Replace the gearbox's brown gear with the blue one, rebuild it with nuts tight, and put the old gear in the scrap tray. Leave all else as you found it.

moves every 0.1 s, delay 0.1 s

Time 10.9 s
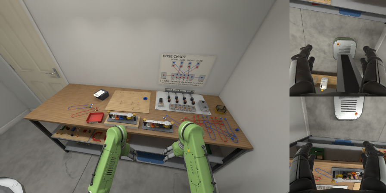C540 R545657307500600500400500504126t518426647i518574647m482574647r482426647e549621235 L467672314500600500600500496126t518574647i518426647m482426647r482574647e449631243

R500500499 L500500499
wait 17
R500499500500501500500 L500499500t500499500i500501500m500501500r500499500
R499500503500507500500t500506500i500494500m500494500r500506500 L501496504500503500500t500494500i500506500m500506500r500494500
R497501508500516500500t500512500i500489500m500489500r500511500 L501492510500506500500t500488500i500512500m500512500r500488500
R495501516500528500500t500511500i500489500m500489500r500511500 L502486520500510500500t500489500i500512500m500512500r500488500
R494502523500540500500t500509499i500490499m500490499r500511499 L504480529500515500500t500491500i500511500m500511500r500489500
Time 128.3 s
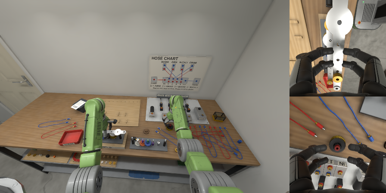C540 R553680379500600500402500481048t518468631i518532631m482532631r482468631e551623302 L435656345500600500497500400017t518518629i518484630m482484630r482517630e446620273

R501517498 Li494521488m494521488r494479488
R501523498 Li494521488m494521488r494479488
R501521497 Li494521488m494521488r494479488
R500514498 Li494521488m494521488r494479488
R500506499 Li494521488m494521488r494479488
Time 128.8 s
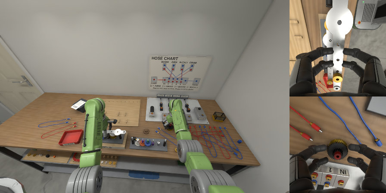C540 R554690378500600499402500481048t518468631i518532631m482532631r482468631e551625301 L435656345500600500497500400017t518518629i518484630m482484630r482517630e446620273

Li494521488m494521488r494479488
R500499498 Li494521488m494521488r494479488
Li494521488m494521488r494479488
Ri500499500m500499500r500501500 Li494521488m494521488r494479488
Rt500504500i500495500m500495500r500505500 Li494521488m494521488r494479488
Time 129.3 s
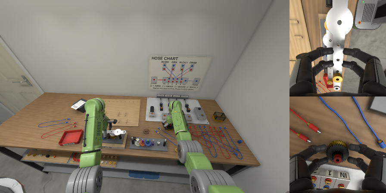C540 R554691378500600500402500481048t518468631i518532631m482532631r482468631e551626301 L435656345500600500497500400017t518518629i518484630m482484630r482517630e446620273

Li494521488m494521488r494479488
Ri500495500m500495500r500505500 Li494521488m494521488r494479488
Rt500506500i500495500m500500499r500499500 Li494521488m494521488r494479488
Ri500495500r500499500 Li494521488m494521488r494479488
Ri500495500 Li494521488m494521488r494479488
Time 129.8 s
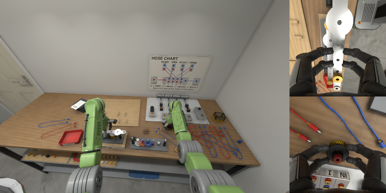C540 R554691378500600500402500481036t518474631i518526631m482529631r482471631e551626301 L435656345500600500497500400017t518518629i518484630m482484630r482517630e446620273

Rt500500499i500497499m500495499r500505499 Li494521488m494521488r494479488
Rt500502497i500493496m500489497r500510497 Li494521488m494521488r494479488
Rt500503497i500492496m500488497r500511496 Li494521488m494521488r494479488
Rm500490497 Li494521488m494521488r494479488
Rt500504498i500494497m500491497 Li494521488m494521488r494479488
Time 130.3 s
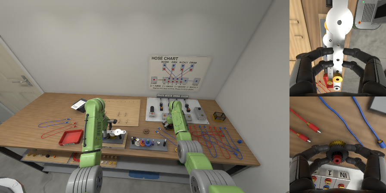C540 R554692378500600500402500481033t518474630i518523630m482527630r482471631e551626301 L435656345500600500497500400017t518518629i518484630m482484630r482517630e446620273

Li494521488m494521488r494479488
Li494521488m494521488r494479488
Li494521488m494521488r494479488
Li494521488m494521488r494479488
R501496499 Li494521488m494521488r494479488
R501491499 Li494521488m494521488r494479488
R500481499 Li494521488m494521488r494479488
